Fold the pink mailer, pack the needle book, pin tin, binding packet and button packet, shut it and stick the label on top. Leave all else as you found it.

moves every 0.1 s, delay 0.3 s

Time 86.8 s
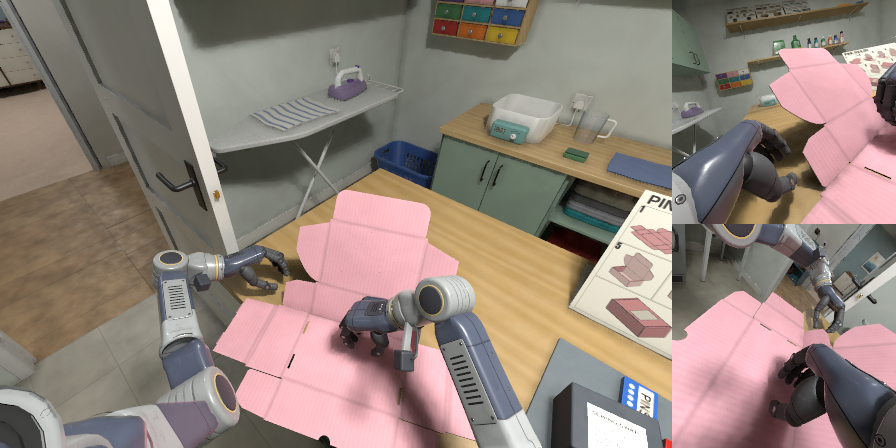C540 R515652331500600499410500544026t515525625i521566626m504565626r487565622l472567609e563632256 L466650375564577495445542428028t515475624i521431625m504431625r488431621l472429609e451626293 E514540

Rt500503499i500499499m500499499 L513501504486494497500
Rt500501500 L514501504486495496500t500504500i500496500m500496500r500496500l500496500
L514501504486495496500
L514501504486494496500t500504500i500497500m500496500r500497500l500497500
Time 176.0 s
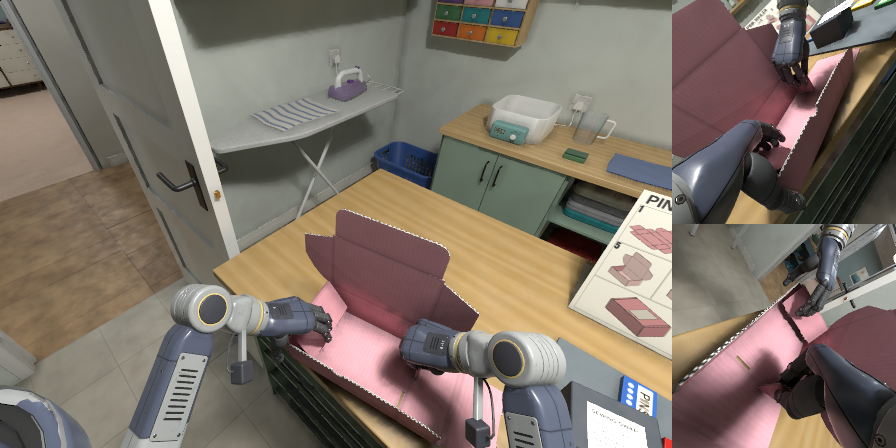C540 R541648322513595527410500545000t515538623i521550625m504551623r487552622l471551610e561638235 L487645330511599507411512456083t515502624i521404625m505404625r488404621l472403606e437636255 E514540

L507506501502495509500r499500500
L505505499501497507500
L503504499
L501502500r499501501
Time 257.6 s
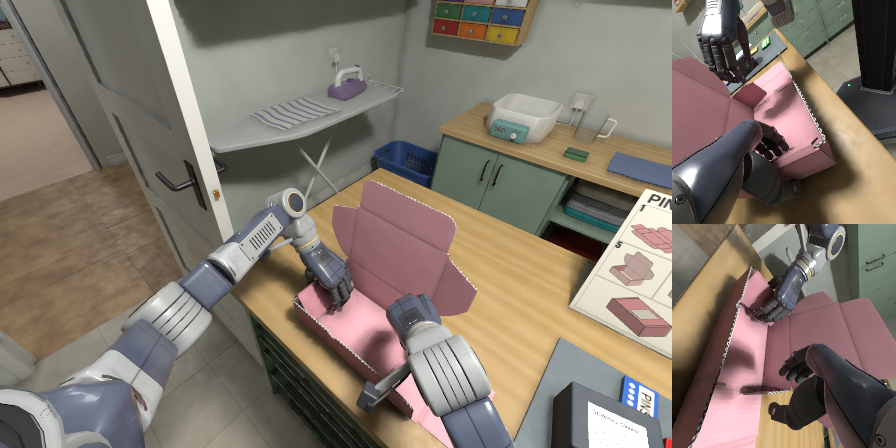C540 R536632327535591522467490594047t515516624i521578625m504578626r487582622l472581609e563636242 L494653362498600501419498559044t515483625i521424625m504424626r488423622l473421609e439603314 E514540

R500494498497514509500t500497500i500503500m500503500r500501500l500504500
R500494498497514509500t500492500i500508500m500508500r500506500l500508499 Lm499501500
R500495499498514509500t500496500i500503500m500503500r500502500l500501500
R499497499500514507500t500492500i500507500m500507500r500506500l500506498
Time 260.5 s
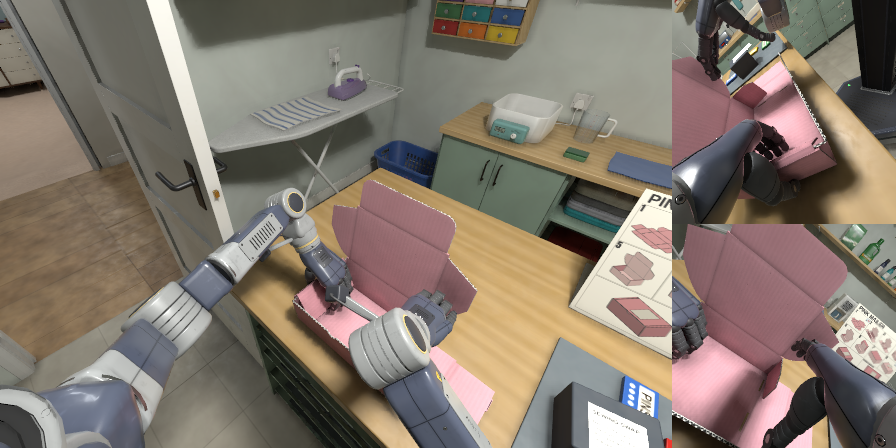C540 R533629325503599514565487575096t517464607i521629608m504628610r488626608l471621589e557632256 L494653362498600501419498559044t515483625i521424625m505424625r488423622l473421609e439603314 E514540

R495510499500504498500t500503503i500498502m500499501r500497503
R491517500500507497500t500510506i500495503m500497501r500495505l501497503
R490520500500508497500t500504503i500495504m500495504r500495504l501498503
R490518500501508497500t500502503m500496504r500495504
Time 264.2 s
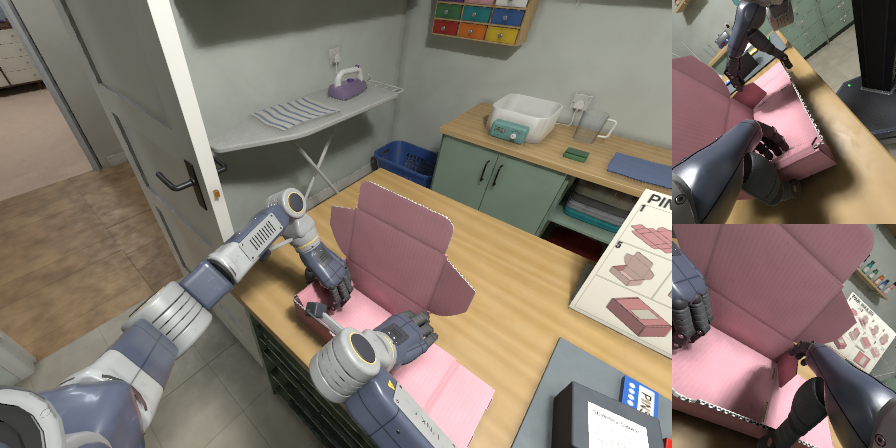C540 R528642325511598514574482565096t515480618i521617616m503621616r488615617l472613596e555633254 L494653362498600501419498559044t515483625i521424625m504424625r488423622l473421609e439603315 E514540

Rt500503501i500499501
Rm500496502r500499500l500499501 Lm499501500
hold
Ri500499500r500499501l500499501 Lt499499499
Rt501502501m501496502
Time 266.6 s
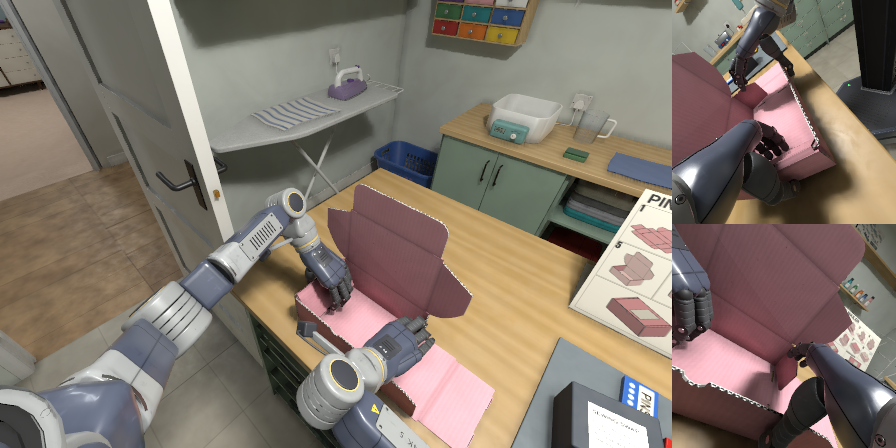C540 R528646325524593527570464561096t514484620i521613619m504618618r488612619l472609599e555635249 L494653362498600501419498559044t515483625i521424625m503424625r488423622l473421609e440603315 E514540

Lt500499500
Rl500499500 Lt500500501i500504500r500504500l500503500
L500499500500501500500i500505500r500505500l500504500
L499499501500502500500i500508500r500509500l500508500
L499499502500503500500t500493499i500502500m500502500r500505500l500505500
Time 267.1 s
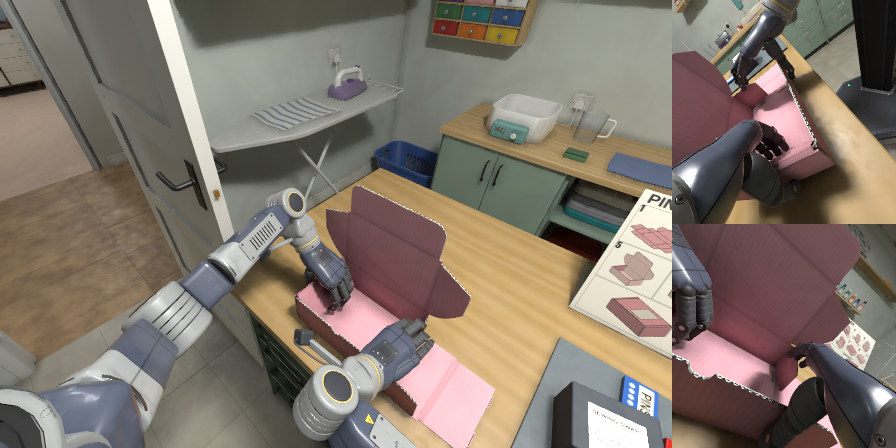C540 R528646325525592529570462561096t514485620i521613619m504619618r488611619l472609599e555635249 L494653362498600501419498559044t515483624i521424625m504424625r488423622l473421609e440603315 E514540

L499499503500503500500t500492499i500501500r500501500
L499499503500502500500t500491498i500501499m500504499r500501500l500502500
Ri500500501 L499499502500502499500t500493499i500503499l500503500
Rm500495503 L499499501500503499500t500494499i500505499m500504499
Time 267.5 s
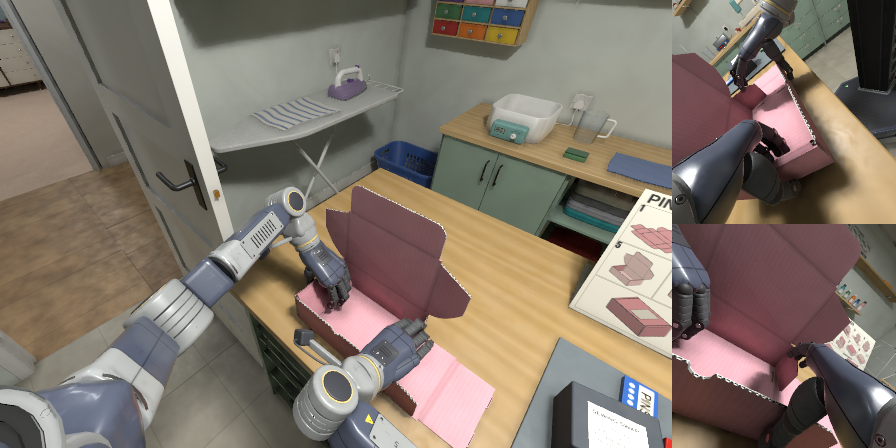C540 R528646325525592529570462561096t514485620i521613619m504619618r488611619l472608599e555635249 L494653363498600501421498562038t515480624i521429625m504425625r488429622l473428609e441602316 E514540

Rt500501500 L499499501500503500500t500494499r500503499
Ri500499501r500499500l499499501 L499498502500502500500t500493499i500505500m500503500l500502500
Rt500502501i500498501m501494503 L499499502499502500500t500493498i499506499m500503500
Rt500503501m501493503 L499499502499503500500t500493499i499506499m500503500l500502500
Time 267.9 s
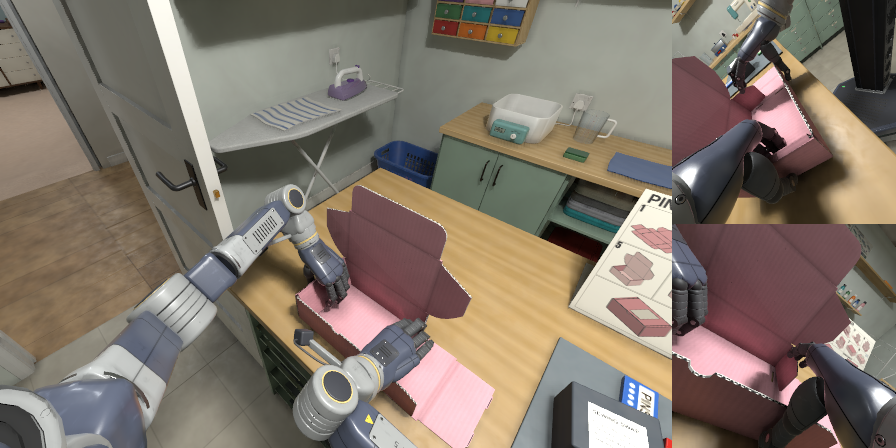C540 R528646325525592529570462561096t515485620i521613619m503619618r488611619l472608599e555635249 L493652364499600501424499565027t516473623i521431625m504430624r488430622l473431609e442600317 E514540

Rt500505502i500497501 L499499501500503500500t500492499i500507499m500503500l500503500
R501503499499499502500t500502501i500499500r500499501 L500499500t500492499i500507499m500503500r500501500
Lt500492498i500507499m500504500l500503500
Rl500499501 L501499499t501490497i500508498m500505499l500503500
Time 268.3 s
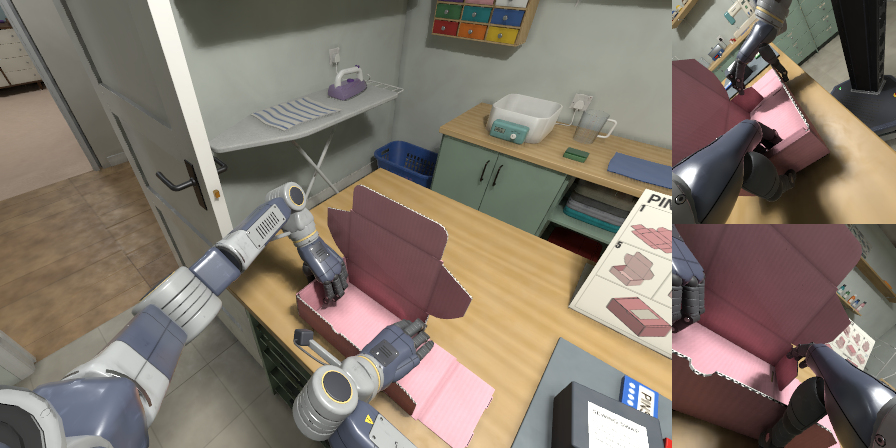C540 R528646325525592529570462560096t515486621i521612620m503619619r488610620l472607600e555635249 L492652365500600500426500568019t516468622i520435624m504433624r488432621l473433609e444598319 E514540

Lt501488496i500507498m500505499r500501500l499503500
Rt501502500 Lt501487496i500507498l499503500
Ri500499501m500493503 Lt501487496i499507498m501503500r500501500
Rt501503501m500492503 Lt500487496i499508498r500501500l500502500
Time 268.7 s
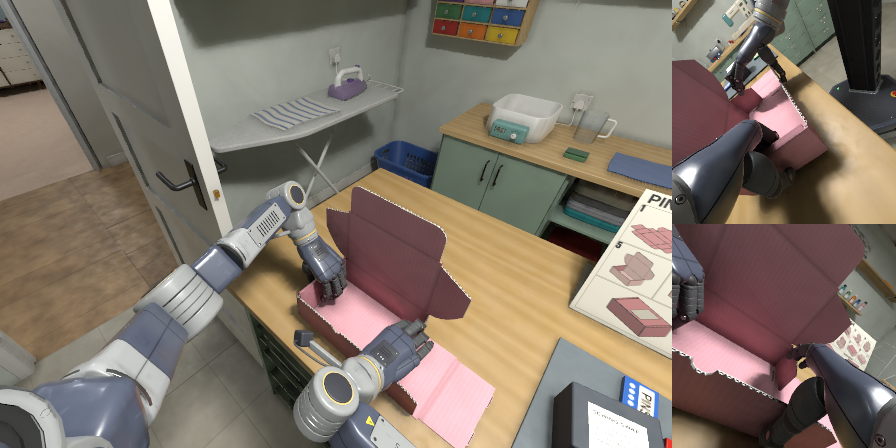C540 R528646325525592529570462561096t515487622i521611620m504618619r488609620l472607600e556635248 L492652365500600500427500568010t516464622i521441624m504438624r488433621l473437609e444598319 E514540

Lt501486495i499510497m500504499r500502500l500502500
Rt500503501i500499500 Lt501485494i500511496m500504498l500503500
Rt500503501i500498500m500491503r499499500 Lt501483494i500512496m500505499r500502500
Rl500499501 Lt501482493m500505499r500502500
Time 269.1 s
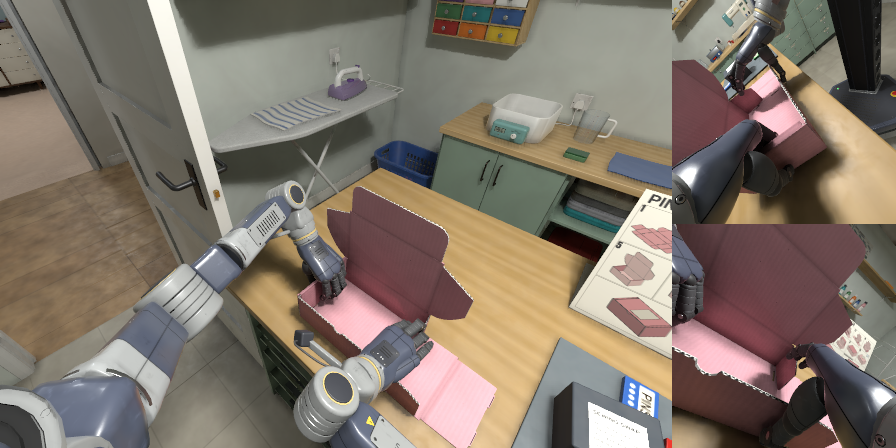C540 R528646325525592529570462561096t515489622i520610621m504619619r488609620l472606601e556635248 L492652365500600500427500568005t516461622i520442624m505440624r488434621l472439609e444598318 E514540

L502502498t502481492i499513495m500505498
L502504498t502478491i499514495m500506498r500502500l500502500
L501505498t502477490i499515494m500507497r500502500
L501505499t502476489r500502499
L501508499t502475489i499516494r500503499l501503499
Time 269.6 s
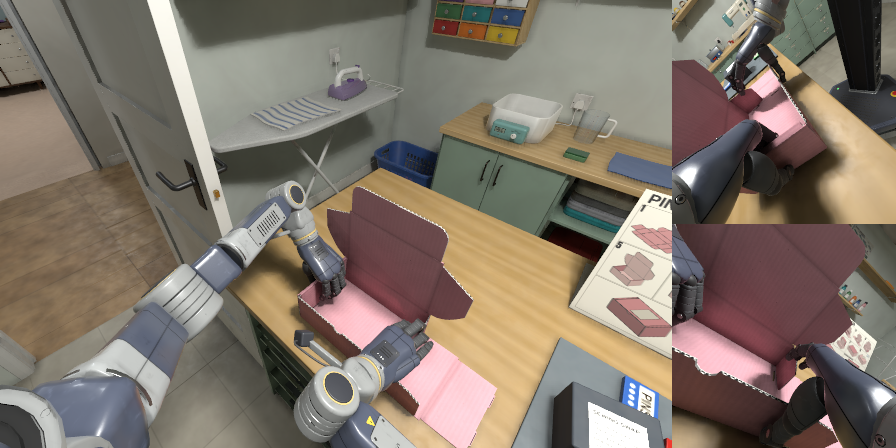C540 R528646325525592529570462561096t515489622i520608621m504619619r487608621l472606601e556635248 L492653365500600500427500568004t516461623i521443625m504442624r488437621l472442609e444598318 E514540

L501510499t503474488i499516493m501507497
L501512499
L501514499t504471485i500516493r500501500
hold
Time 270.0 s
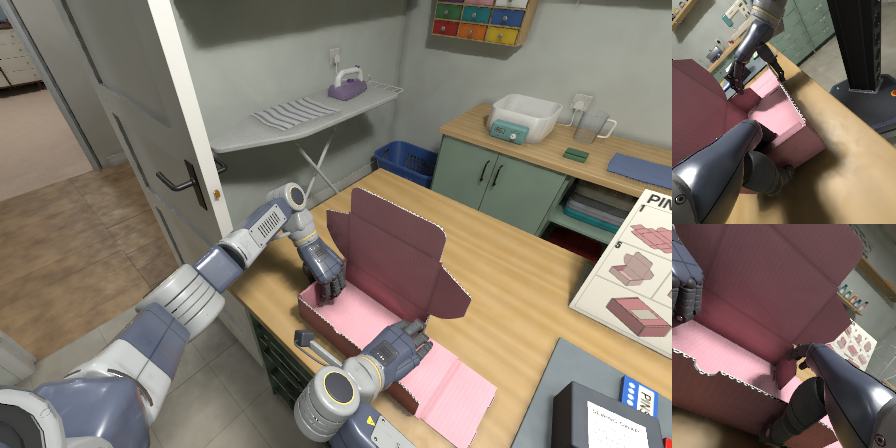C540 R528646325525592529569462561096t515490622i520608621m504619619r487608621l472605602e556635249 L492654366500600500427500568003t515461623i520443625m503443624r488440620l472443609e445598319 E514540

L500513499
hold
hold
L500514498502499503500
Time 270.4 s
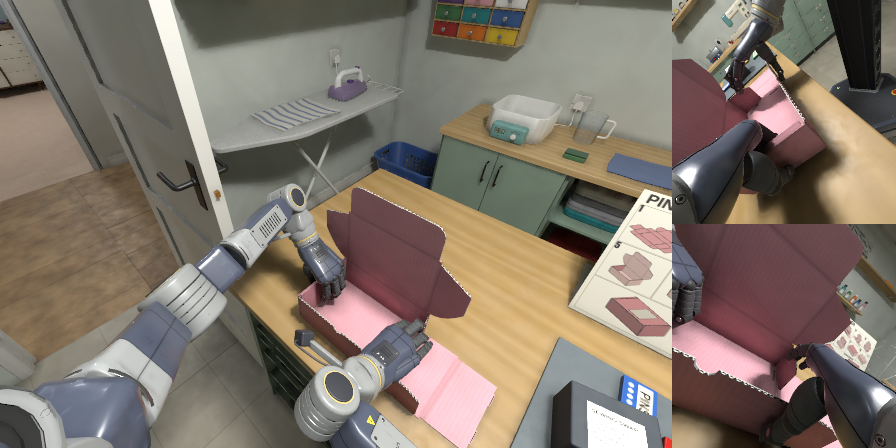C540 R528646325525592529570462561096t515490622i520608621m504619619r487608621l472605602e556635249 L492654367500600501427500569003t516461622i522443624m504443623r488441620l473444609e446598320 E514540

L501516497504499505500
L501517497504500506500
L501516497504500506500
L501517497504499506500
L501516497504499506500
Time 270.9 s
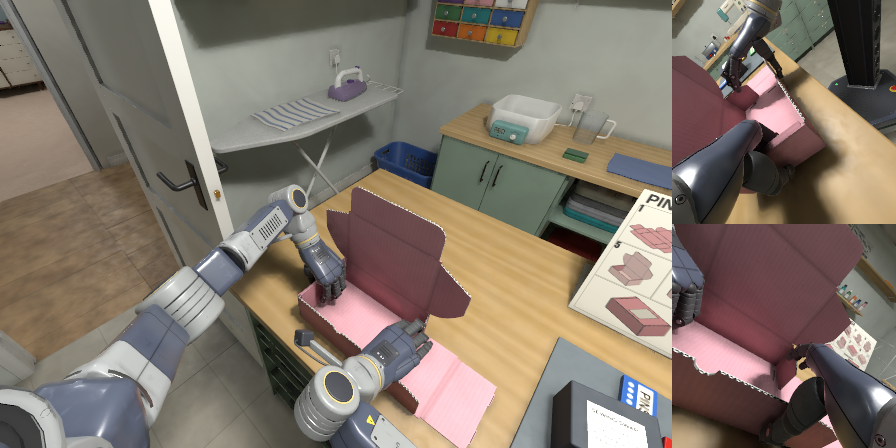C540 R528646325525592529570462561096t515490622i520608621m504619619r487608621l472605602e556635249 L492655366497600505427494568003t516461622i522444624m504443623r488441620l473444609e444599319 E514540

L500516498
hold
L499516499
hold
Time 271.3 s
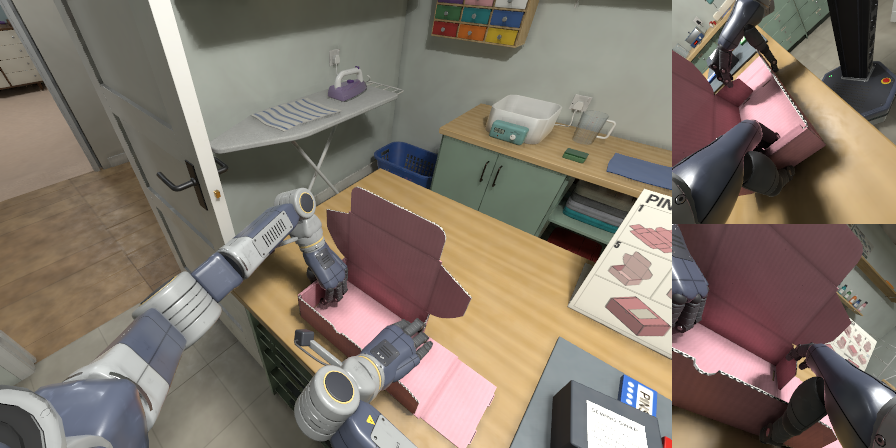C540 R528646326525592529570462561096t515490622i520608621m504619619r487608621l472605602e556635249 L493656366489599511428485567003t516463623i522445624m504444623r488441620l473445609e443601318 E514540

R501502501
R500500500 L499513499
R500496499 L499511499
R499491498t500497499i500504499m500495501r500503499l500504498 L499509499
R497486498t500492497i501506498m500500499r500506497l500505496 L499507499
R494479498501498500500t501482492i501515491m500512492r501512492l500512490 L499506499
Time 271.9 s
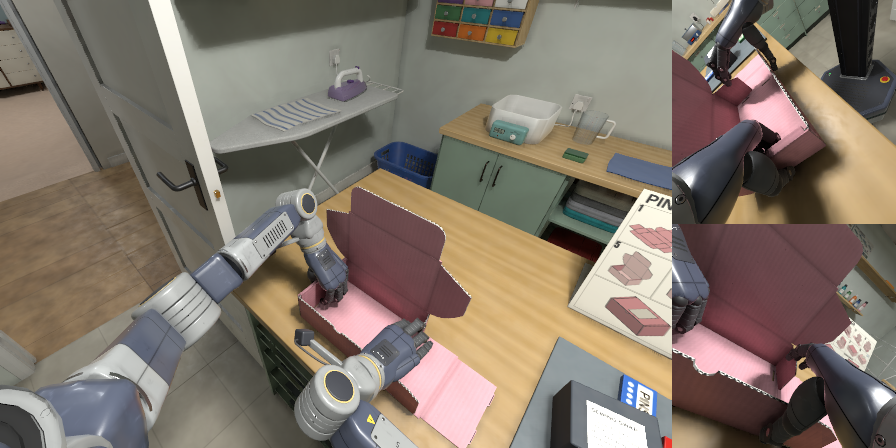C540 R528646325524593529570463561096t515490622i520608621m504617620r487608621l472605602e555635249 L493656366489599511428485567003t516463623i522445623m504445623r488441620l473445609e443601318 E514540

R493475498501497500500i500505497m500504498r500507496l501504497
R493473499501497500500t500488493i500510493m500510494r500510493l499511490
R493475499501496500500t498495496i500503498m500503498r500506496l499504497
R494480499501497500500t499492492i500511491m500511491r500509492l497512487e493497506
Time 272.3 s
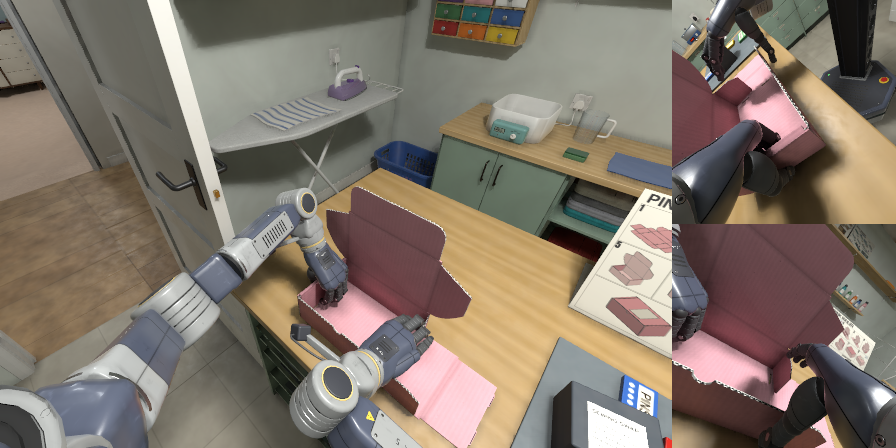C540 R526638324524593530569463562096t516478618i521618616m504619617r488616616l473611597e554634253 L492655366489599511428485567004t516463623i522445624m504444623r488441620l473445609e442601317 E514540

R497486499501498500500r500508493e493499502
R499493499i500506495m500506495l498507492
Rt500498498l499503496 L499506499500500501500
hold
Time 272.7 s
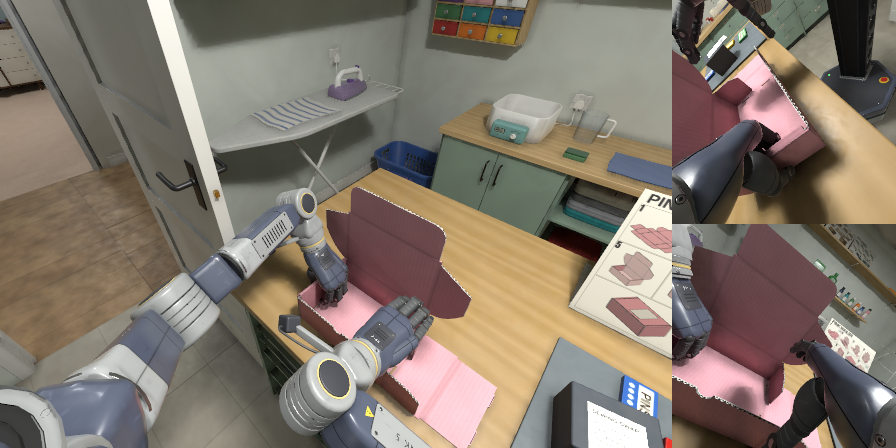C540 R523628324522592532565462565096t515466608i521628608m504629610r487627607l470622587e551632256 L492656366489599511428485567004t516463623i522445624m504444623r488441620l473445609e442601317 E514540

Rr500501499l500501500
Rl500499501
hold
Rt505503502i500501500l500499501
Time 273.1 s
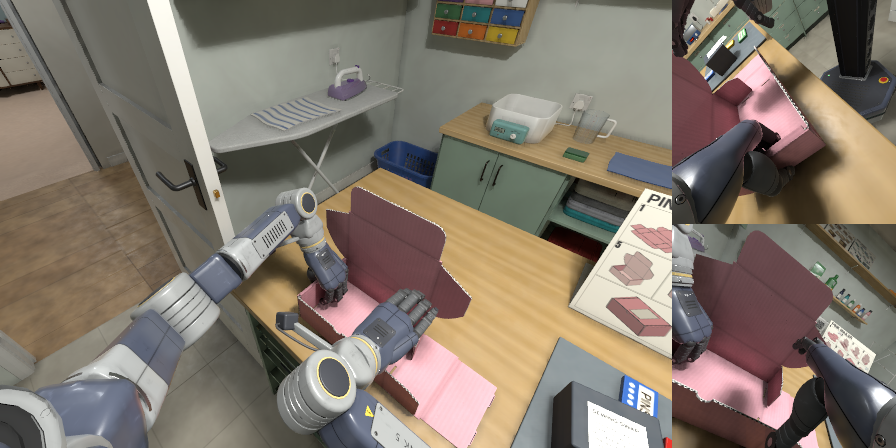C540 R523627324522592532565462565096t515464607i521630607m504630608r487631604l470624584e551632256 L492655366489599511428484567004t516463623i522444624m504444623r488441620l473445609e442601317 E514540

Rt534524510i502504497m500504500r500501500
R500500500t560557505i503506496m500512500r499505499l498500500
Rt562588486i505509494m500516498r497507498l495500501
Rt529603465i504510492m501518493r496511495l492499501
Rt488589460m501510495r497506497l493499501
Rt473554475r498503498l495500499
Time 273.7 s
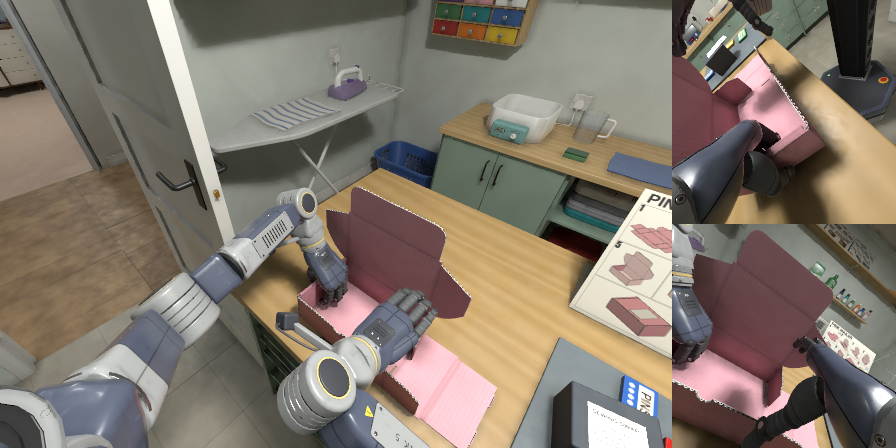C540 R522627324522592532565462565096t561498616i523635604m504639608r487634603l468624584e551632256 L492655366489599511428484567004t516463623i522444624m504444623r488441620l473445609e442601317 E514540

Rt479521492i499497503m500499502l497504495
Rt491497507i493477520m499477517r500492507l499500500
Rt491479514i490444531m499430521r502452521l502480514
Rt481465513i493418524m501400488r506410500l510437516
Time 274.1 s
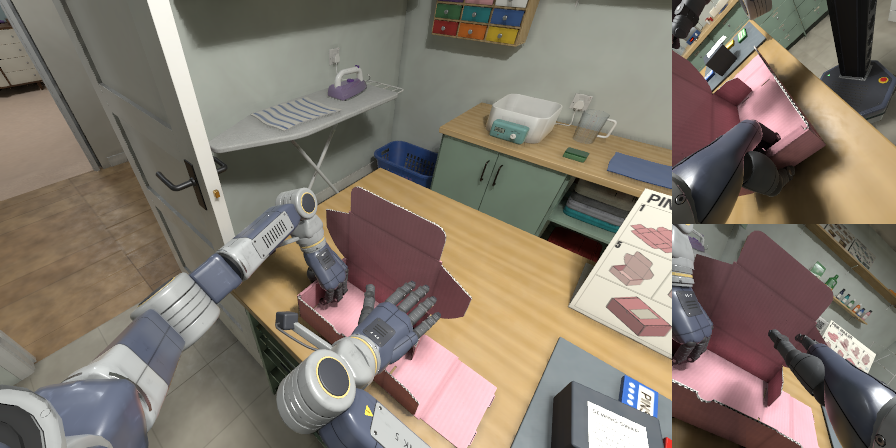C540 R522627324522592532565462565034t565599574i527643597m505653603r483642600l461622587e551632256 L492655366489599511428484567004t516463623i522444624m504444623r488441620l473445609e442601317 E514540

Rt469456501i497428509m502418459r507410462l516420485
Rt470464494m503460455r504446451l513440462
Rt479476492r502485467l510476463
Rt490489496i500498500m500498493
